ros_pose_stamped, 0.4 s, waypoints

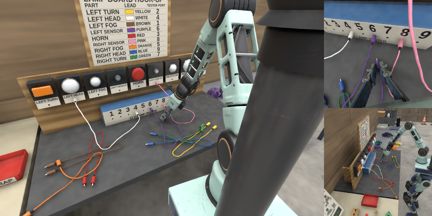R 573 4 32, 40 30 -87, 60 -80 0, 13. Base. Camera -158 268 558, 81 -28 -52, -33 -94 -1
pose: {position: {x: 0.5726, y: 0.0039, z: 0.0319}, orientation: {x: -0.916, y: -0.308, z: -0.245, w: 0.082}}
gripper: {position: 0.0125}
base: {forward: 0.0000, left: 0.0000, turn_left: 0.000}

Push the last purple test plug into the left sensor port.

pose: {position: {x: 0.5613, y: 0.0203, z: 0.1090}, orientation: {x: -0.928, y: -0.269, z: -0.249, w: 0.073}}
gripper: {position: 0.0000}
